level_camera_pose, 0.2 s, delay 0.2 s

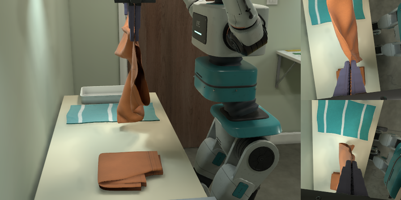R -89 129 1550, 2 98 -17, 99 0 13, 2. L -53 187 1278, -3 98 17, 99 0 14, 4. Base. Camera 1344, 0 30 95, 100 0 0
R478532637502598483599500513002 L487547569497598517599500514004 B500500500

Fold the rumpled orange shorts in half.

R484534645502599483599500513001 L493548577497598517599500514006
